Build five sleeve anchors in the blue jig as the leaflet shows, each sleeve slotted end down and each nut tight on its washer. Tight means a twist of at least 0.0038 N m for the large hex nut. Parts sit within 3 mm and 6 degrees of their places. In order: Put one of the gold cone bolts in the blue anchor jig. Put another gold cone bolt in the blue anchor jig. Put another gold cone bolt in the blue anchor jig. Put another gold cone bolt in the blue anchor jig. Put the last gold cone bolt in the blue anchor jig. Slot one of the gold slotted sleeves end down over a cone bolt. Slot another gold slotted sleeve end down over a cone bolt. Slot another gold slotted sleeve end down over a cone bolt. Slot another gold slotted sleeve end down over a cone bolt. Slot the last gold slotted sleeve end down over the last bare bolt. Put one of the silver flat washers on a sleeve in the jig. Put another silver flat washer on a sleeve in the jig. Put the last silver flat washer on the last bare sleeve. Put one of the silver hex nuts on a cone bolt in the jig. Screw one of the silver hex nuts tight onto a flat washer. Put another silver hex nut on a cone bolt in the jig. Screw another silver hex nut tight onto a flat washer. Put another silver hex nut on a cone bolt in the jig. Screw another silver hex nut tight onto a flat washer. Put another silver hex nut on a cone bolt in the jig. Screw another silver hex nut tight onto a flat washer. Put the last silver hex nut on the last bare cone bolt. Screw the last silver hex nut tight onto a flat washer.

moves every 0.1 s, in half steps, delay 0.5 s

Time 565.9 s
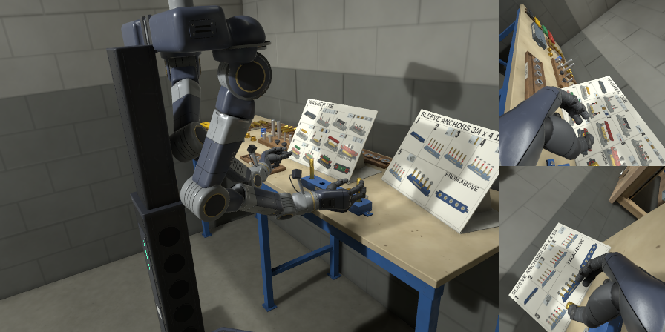C521 R572617506570496571571504430037t515521625i524573626m507573625r490540566l479539560e466591444 L528612575592492538538499408023t515472624i523434625m506434625r490460566l478461559e454569488

Re517510469
Re521510466
R500498498t500501500i500499500m500499500e515508476
R503492493492506510500
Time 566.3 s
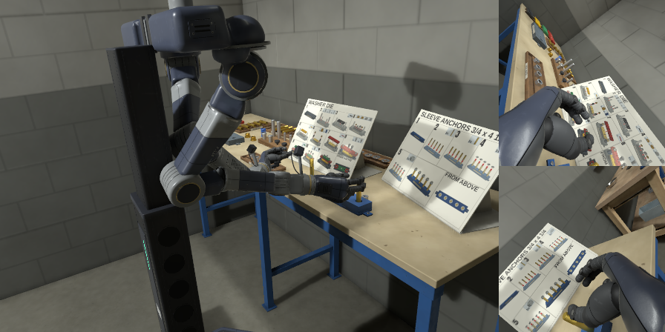C521 R571611502575517564564506424037t515521625i524573626m507573625r490540566l479539560e453584452 L527612576592492538538499408023t515472624i523434625m506434625r490460566l478461559e454569488

R506484490484510518500
R503486495489506513500e487492532
Re505502495
Re515508476
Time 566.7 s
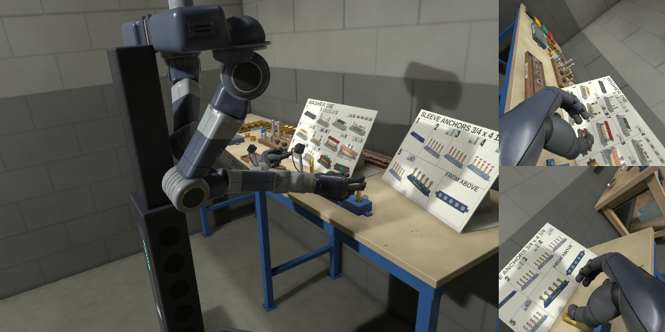C521 R571611502574519564564506424037t515521625i524572626m507573625r490540566l479539560e456585446 L528612575592492538538499408023t515472624i523434625m506434625r490460566l478461559e454569488

R505498495497502505500t500501500i500499500m500498500e514508489
R515494492487508515500
R521492493482512521500t500503499i500499500m500499500
R524492496481512523500t500508498i500496499m500497499r500500499l500500499
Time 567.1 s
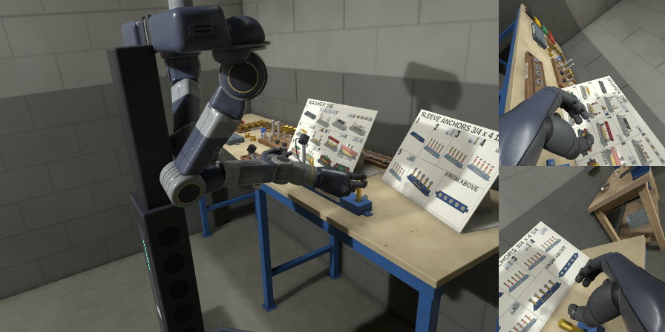C521 R572609501575530559560506420035t515521625i524572626m507572625r490540566l479539560e453584452 L527612576592492538538499408023t515472624i523434625m506434625r490460566l478461559e454569488

R524494496479510525500t500502500i500499500m500499500r499500500l500499500
R525494494479510525500t500505499i500497499m500497499r500500499l500500499
R525496492481510523500t500498500i500501500m500501500r500500501l500500501
R521498493484510520500t500503500i500498500m500498500r500501500l500500499
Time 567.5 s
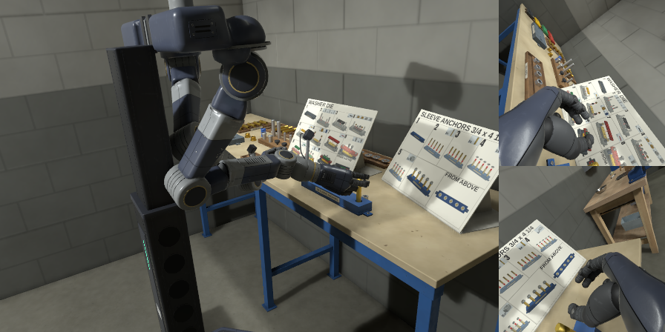C521 R575609499575539554556506418033t515522625i524571626m507571625r490540566l479539560e455586451 L528612575592492538538499408023t515472624i523434625m506434625r490460566l478461559e454569488

R516498496488508517500t499499501i500500501r500500501l500500501
R510496498491504512500m500499500
R503496497493502506500t500506498i500497499m500497499r500500499l500500499
R500498498t500502499i500498499m500499500r500501500l501500500
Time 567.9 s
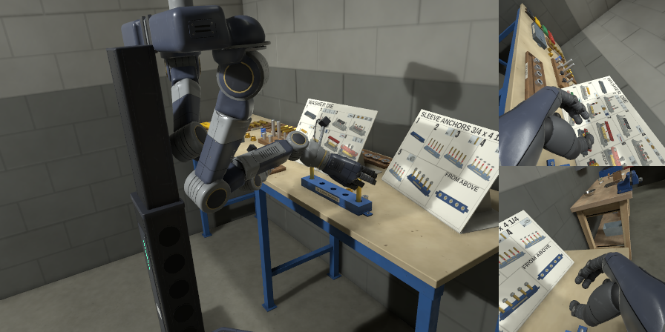C521 R581609497569562539547502412025t516528624i524568625m507568625r490540565l479539559e471593456 L528612576592492538538499408023t515472624i523434625m506434625r490460566l478461559e454569488

Rt501507498i500496499m500497499r500500499l501500499
Rt501509498i499495499m500496499r500500497l501500497
Rt501511497i499495499m499495498
Rt499493502i500502501m500502501r500500501l500500501
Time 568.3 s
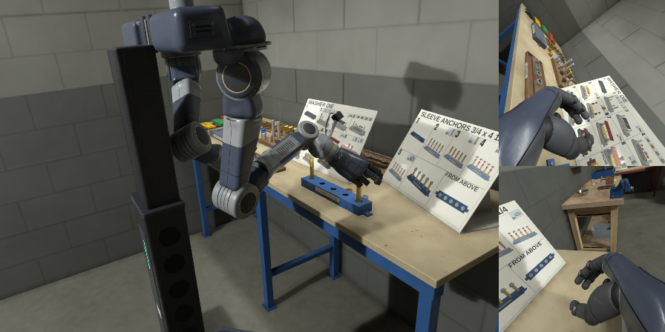C521 R584609496564570531544500410025t515527624i524568626m507567625r490540566l478539560e484596454 L528612576592492538538499408023t515472624i523434625m506434625r490460566l478461559e454569488

Rr500500502l500500502 L500498502
Rr500500502 L505496505502504500500
Rm500501501r500500501l500500501 L510494508503508497500
L515494511503510497500
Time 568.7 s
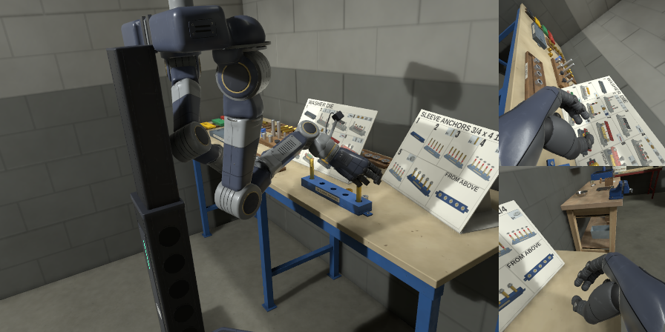C521 R584609496564571531543500410011t516537622i523562624m506563624r490540564l479539557e486597453 L527612575592492538538499408023t515472624i523434625m506434625r490460566l478461559e454569488

L520492516506512499500
L526488516508516498500
L529486518510518500500
L525482521512518499500
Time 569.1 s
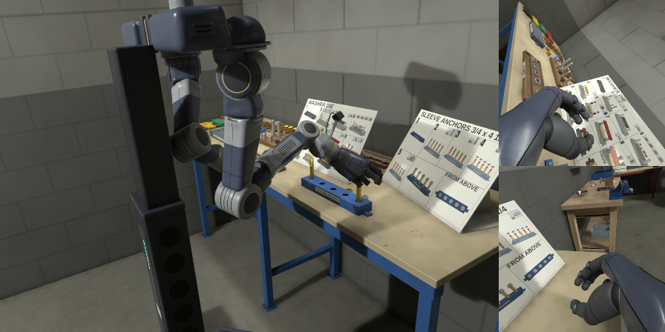C521 R584609496564571531543500410022t515528624i523565625m506566625r490540565l479539559e486597453 L529611576593492536537500407023t515472624i523434625m506434625r490460566l478461559e453569489

L516476523516514500500e469538544
L490468527521500501500e462530538
L461464534523484501500e461520528
L446462539522476499500e461516526
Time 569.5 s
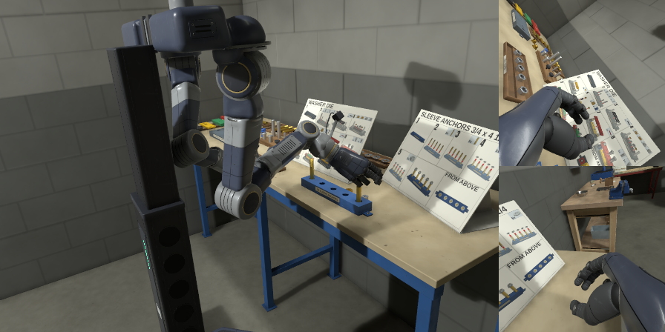C521 R584609496564571531543500410023t515528624i523565625m506566625r490540566l479539559e486597453 L536609580596488524525505403023t515472624i523434625m506434625r490460566l478461559e450577496

L445460544520474499500e461516528
L445458548518470500500e463516533
L446458550518466500500e465516537
L446458550515466501500e468516540
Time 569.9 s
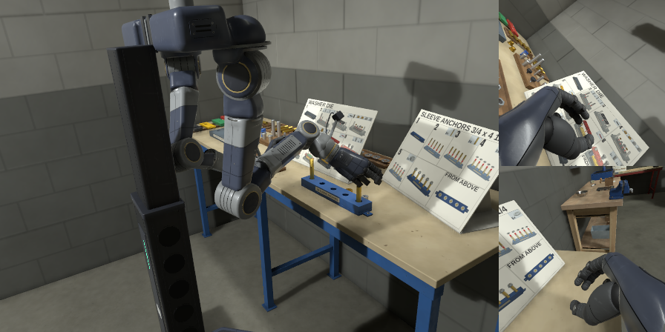C521 R584609496564571531543500410023t515528624i523565625m506566625r490540566l479539559e485597453 L536603585597486520522517404023t515472624i523434625m506434625r490460566l478461559e445583502

L446460552510464500500e471516542
L450464551504464499500e477516544
L456472549498464500500e482516545
L461478546492464502500e487516548
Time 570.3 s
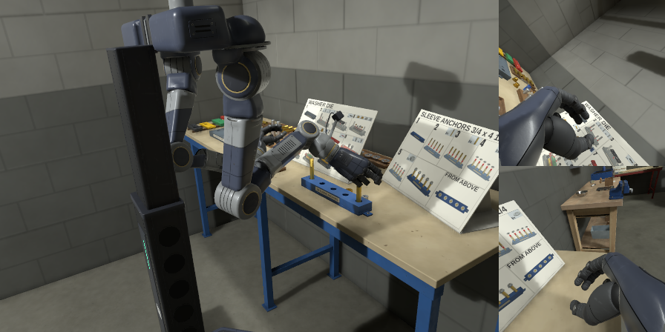C521 R584609496564571531543500410023t515528624i523565625m506566625r490540566l479539559e485597453 L524594595591482537542532415023t515472624i523434625m506434625r490460566l478461559e436586509

L469488542484468504500e491514547
L478498538479472505500e496512546
L487506532475476508500e503512547
L497514523469480509500e506512544
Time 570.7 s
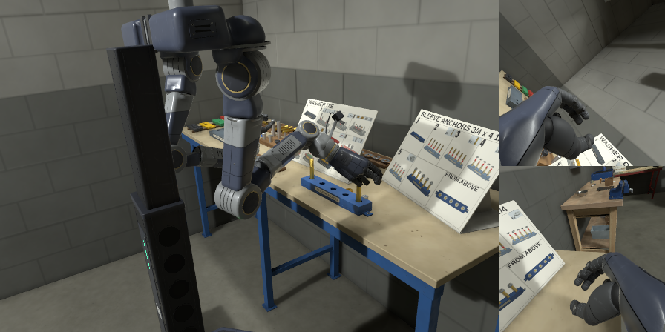C521 R584609496564571531543500410023t515528624i523565625m506566625r490540566l479539559e486597453 L511585609576480562564537433023t515472624i523434625m506434625r490460566l478461559e428590521

L507520513463486511500e512510540
L517528502462492513500
L525532492460498515500e516508531
L533534484460504515500
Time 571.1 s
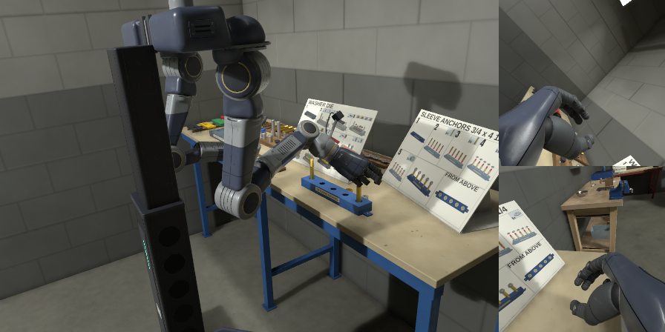C521 R584609496564571531544500410023t515528624i523565625m506566625r490540566l479539559e486597453 L506585618563491577575531442023t515472624i523434625m506434625r490460566l478461559e427593528

L539534474460510515500e519506526
L537532467462512515500
L540530460467516516500
L538528458469518516500
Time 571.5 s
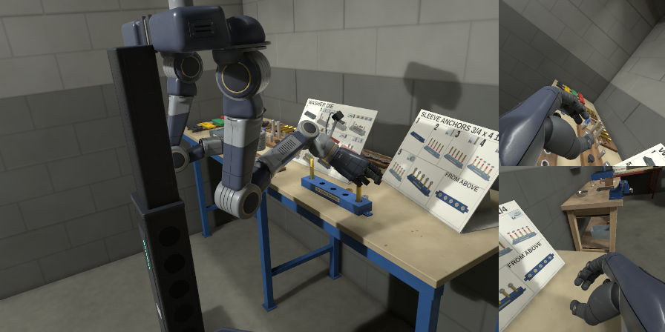C521 R584609496564571531543500410023t515528624i523565625m506566625r490540566l479539559e485597453 L509592620555522580578522441023t515472624i523434625m506434625r490460566l478461559e430595539

L535522455472520513500
L533518455476520510500
L528514461479516509500
L521510466483514508500
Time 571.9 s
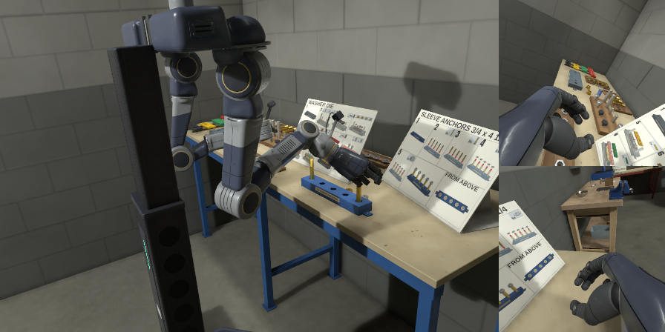C521 R584609496564571531543500410023t515528624i523565625m506566625r490540566l479539559e485597453 L517600614557547567571513431023t515472624i523434625m506434625r490460566l478461559e433596542

L514506472487512507500
L510504479491508504500
L506502488
L499500496500502500500
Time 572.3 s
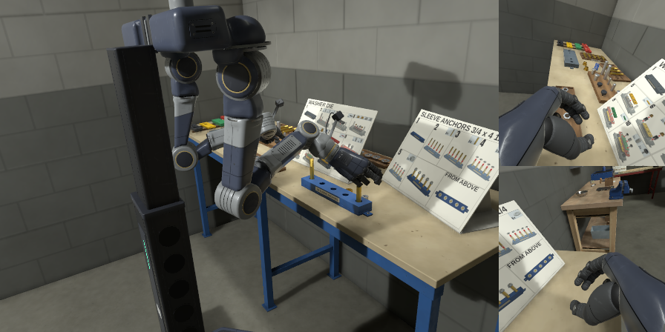C521 R584609496564571531543500410023t515528624i523565625m506566625r490540566l479539559e485597453 L525606604560564548559505419023t515472624i523434625m506434625r490460566l478461559e437597544

hold
L498500500500500500500
hold
B500501500
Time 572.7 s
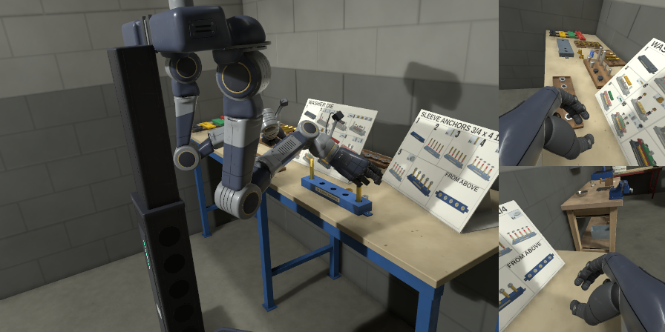C521 R584609496564571531543500410023t515528624i523565625m506566625r490540566l479539559e485597453 L529608598560571537553500415023t515472624i523434625m506434625r490460566l478461559e439597546

L498498499 B500504500
B501510500
B502517500
R495498505500500500500 B503523500
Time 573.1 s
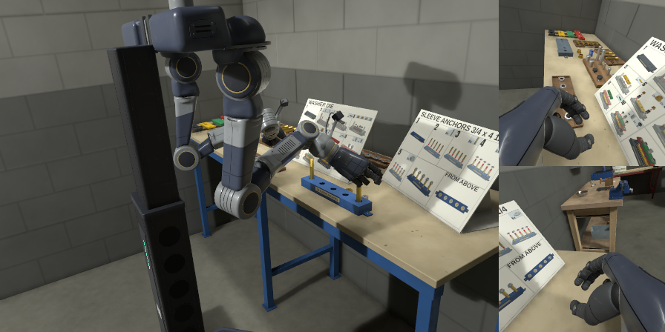C521 R584609496564571531543500410023t515528624i523565625m506566625r490540566l479539559e485597453 L529608598560571537552500415023t515472624i523434625m506434625r490460566l478461559e439597546

R495498505 B503528500
B503534500
B504540500
B505545500
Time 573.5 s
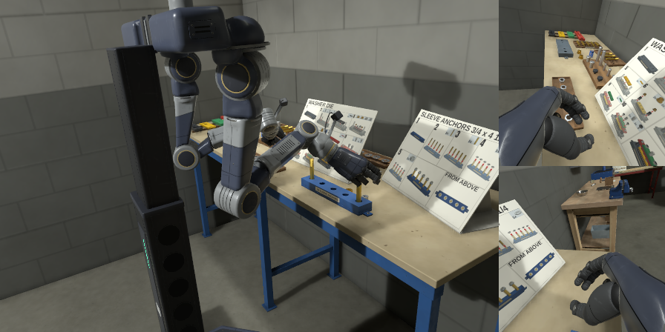C521 R582609499564571531543500410023t515528624i523565625m506566625r490540566l479539559e484597457 L528607600560571537552500415023t515472624i523434625m506434625r490460566l478461559e437597549

L497500503 B505549500
B506553500
B506557500
B506560500
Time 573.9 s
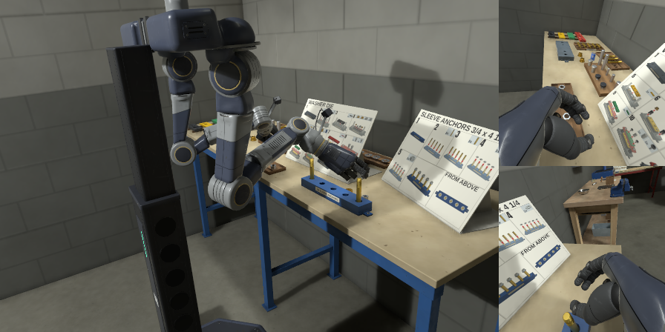C521 R577609511564571531544500410023t515528624i523565625m506566625r490540566l479539559e480597466 L523608613560571537552500415023t515472624i523434625m506434625r490460566l478461559e433597559

B507563500
B507565500
B507567500
B507568500
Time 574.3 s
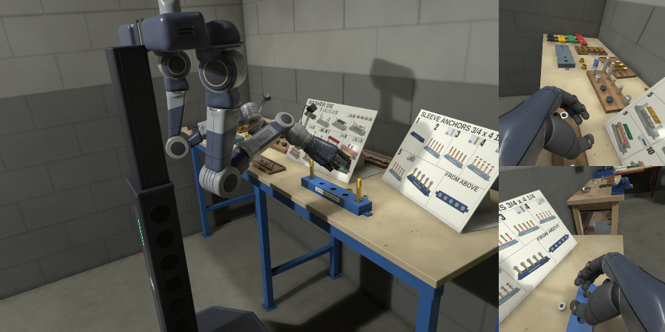C521 R569609532564571531543500410023t515528624i523565625m506566625r490540566l479539559e471597487 L514608634560571537552500415023t515472624i523434625m506434625r490460566l478461559e425597579

B507568500
B507568500
B507567499
B507566499
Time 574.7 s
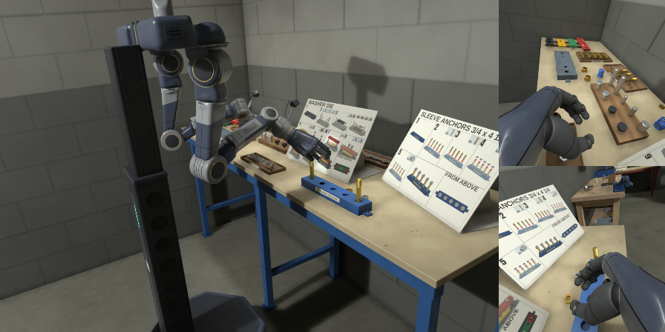C521 R558609559564571531543500410023t515528624i523565625m506566625r490540566l479539559e461597513 L503608660560571537552500415023t515472624i523434625m506434625r490460566l478461559e414597605

B507564500
B507562500
B506559500
B505555500
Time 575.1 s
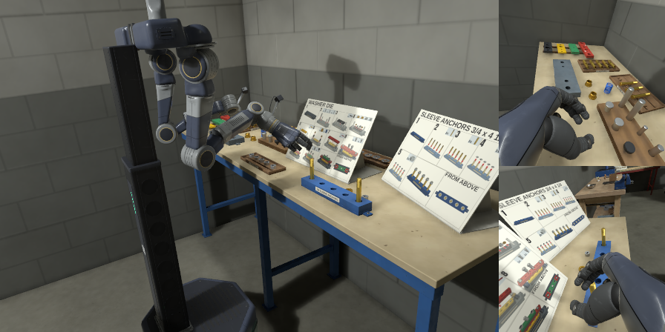C521 R544609591564571531543500410023t515528624i523565625m506566625r490540566l479539559e446597548 L490608692560571537552500415023t515472624i523434625m506434625r490460566l478461559e400597640

B505551500
B505547500
B505542500
B504537500
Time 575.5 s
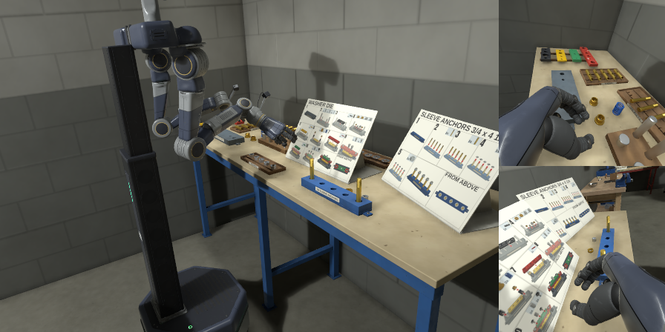C521 R535609614564571531543500410023t515528624i523565625m506566625r490540566l479539559e438597568 L481608715560571537552500415023t515472624i523434625m506434625r490460566l478461559e392597660

B503531500
B503526500
B502520500
B501514500
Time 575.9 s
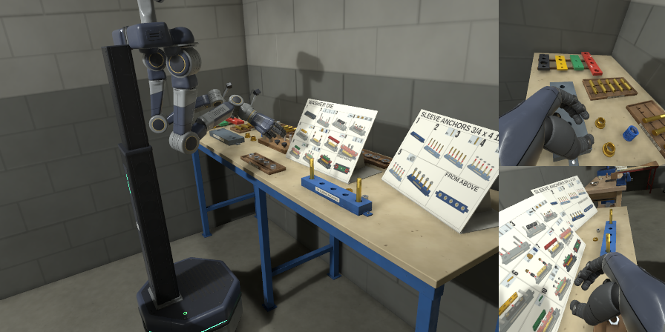C521 R526609635564571531543500410023t515528624i523565625m506566625r490540566l479539559e429597589 L472608736561571537552500415023t515472624i523434625m506434625r490460566l478461559e383597682

B501507500
B502503500
B508504500
B517509500
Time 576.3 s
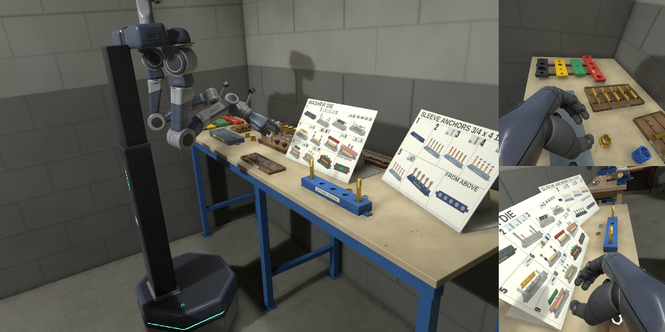C521 R521609647564571531543500410023t515528624i523565625m506566625r490540566l479539559e423597603 L467608749561571537552500415023t515472624i523434625m506434625r490460566l478461559e377597695

B526515500
B534520500
B542524500
B548527501
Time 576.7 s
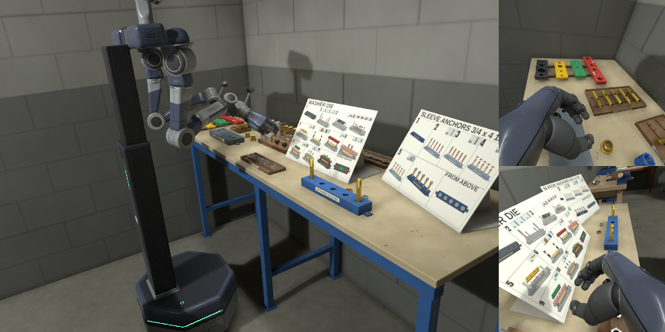C521 R521609650564570531543500410023t515528624i523565625m506566625r490540566l479539559e423597608 L466607751561570537552500415023t515472624i523434625m506434625r490460566l478461559e377597700

B552529501
B555531500
B556532500
B556532500
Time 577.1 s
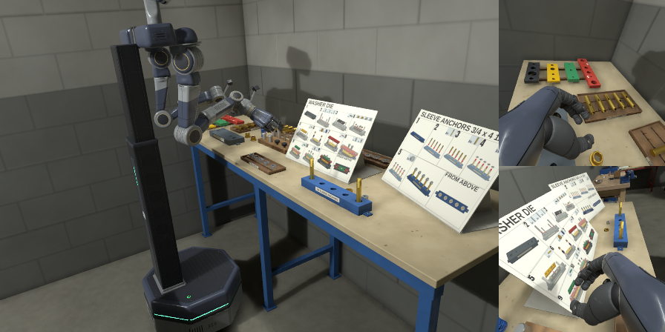C521 R530609664564571531543500410023t515528624i523565625m506566625r490540566l479539559e432597622 L475608766560571537552500415023t515472624i523434625m506434625r490460566l478461559e386597714

B555531500
B552529501
B546526501
B540522500
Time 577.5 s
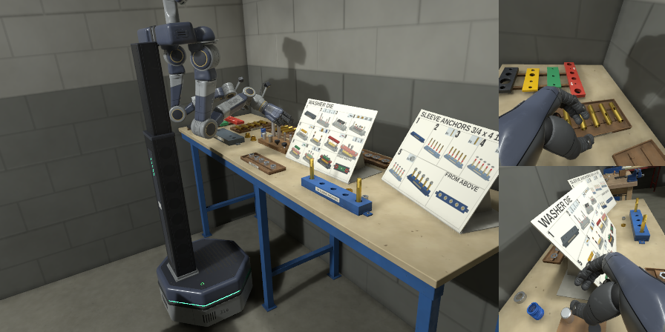C521 R543609685564571531543500410023t515528624i523565625m506566625r490540566l479539559e443597639 L489608787560571537552500415023t515472624i523434625m506434625r490460566l478461559e396597732

B533518500
B525514500
B516509500
B507504500
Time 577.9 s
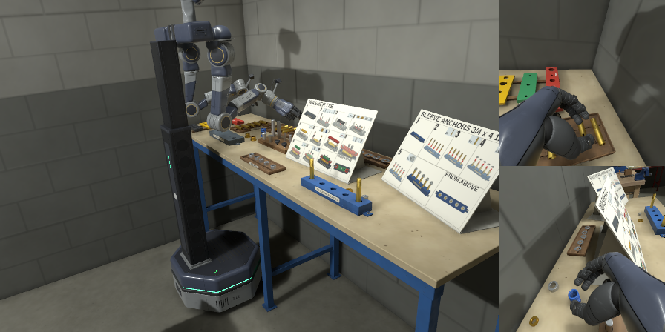C521 R558609709564571531544500410023t515528624i523565625m506566625r490540566l479539559e458597663 L503608811560571537552500415023t515472624i523434625m506434625r490460566l478461559e411597755

hold
hold
hold
hold
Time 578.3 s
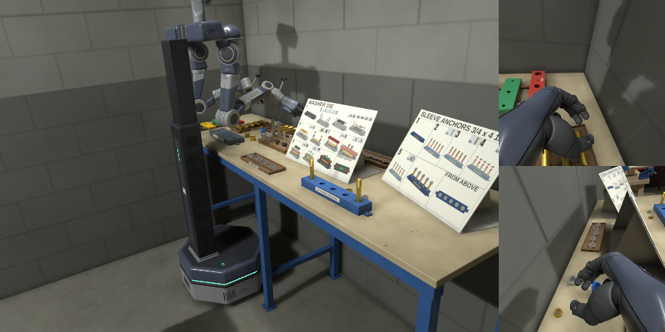C521 R566609722564571531544500410023t515528624i523565625m506566625r490540566l479539559e466597678 L511608824560571537552500415023t515472624i523434625m506434625r490460566l478461559e420597770

hold
hold
hold
hold
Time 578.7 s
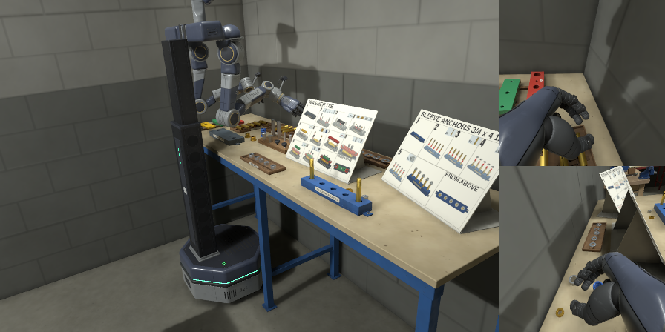C521 R566608722564570531544500410023t515528624i523565625m506566625r490540566l479539559e467597680 L511607823560571537552500415023t515472624i523434625m506434625r490460566l478461559e421597772

hold
R501500496 L504502491499500502500
R506502492499498502500i500501500 L510506483497500505500
R509504488 L518512473494500510500
